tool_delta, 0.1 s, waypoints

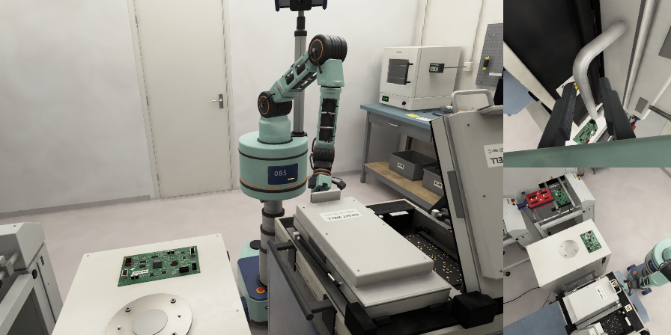R 222 554 1017, -18 69 -70, 18 -67 -72, 28. Camera 1523, -1 35 94, 100 3 0

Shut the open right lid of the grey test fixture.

R499500482501500500540
